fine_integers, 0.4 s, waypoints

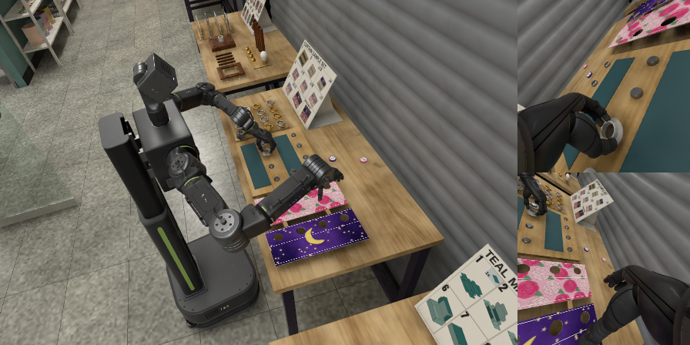R 469 -422 197, 0 0 -100, 82 57 0, 81, tips 13 -10 103, 18 89 104, 3 89 105, -11 90 102, -24 88 86. L 444 44 27, 0 0 -100, -82 57 0, 26, tips 12 -20 104, 20 -59 105, 5 -60 105, -8 -34 52, -18 -33 48. Base. Camera 46 -1091 1065, 21 69 -70, 91 -40 -13
46940,-42192,19694,-14637,-27784,-20,8060,1256,-1031,10331,1773,8901,10426,332,8949,10526,-1053,8991,10217,-2366,8785,8576,44365,4377,2750,-14642,27791,74,2649,1228,-2005,10411,2032,-5861,10502,507,-5967,10488,-839,-3397,5245,-1761,-3306,4788,0,0,0

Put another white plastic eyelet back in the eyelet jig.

46949,-42176,19702,-14637,-27788,-13,8060,1253,-1026,10332,1776,8898,10428,330,8947,10526,-1056,8989,10218,-2368,8783,8577,44319,4310,2196,-14620,27787,0,2326,1238,-2232,10371,2010,-5708,10472,508,-5917,10464,-841,-3402,5220,-1746,-3307,4789,1,1,-1
